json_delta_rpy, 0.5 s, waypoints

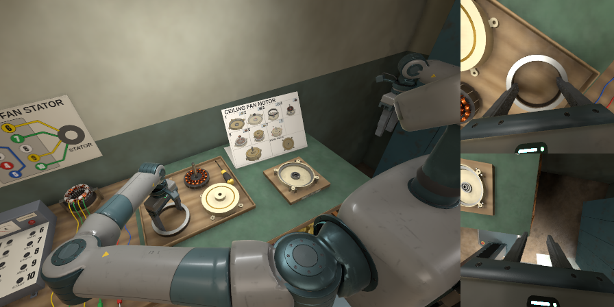R 398 -469 223, 0 0 -100, 0 -100 0, 52. L 575 436 19, 0 0 -100, -64 77 0, 102. Base. Camera -31 391 775, 72 -29 -63, -43 -90 -8

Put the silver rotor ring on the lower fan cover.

{"right": {"position": {"x": 0.3, "y": 0.3, "z": 0.0}}, "left": {"position": {"x": 0.4, "y": -1.9, "z": 22.8}, "rotation": {"roll": -0.2, "pitch": 0.4, "yaw": 0.0}, "grip": 0.90}, "base": {"forward": 0.0, "left": 0.1, "turn_left": 0.0}}
